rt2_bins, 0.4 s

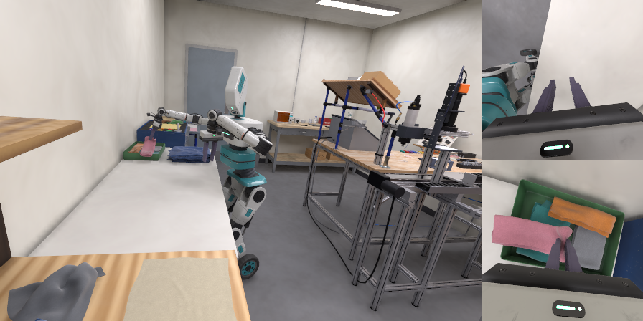R 519 -652 964, 31 -18 -93, -29 -95 9, 11. L 393 258 1047, 3 -14 -99, 99 11 1, 36. Base. Camera 953 1465 1455, -52 -80 -29, -85 52 9

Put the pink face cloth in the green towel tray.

0 110 87 120 123 129 117 253 128 128 128 128 128 128 182 128 128 128
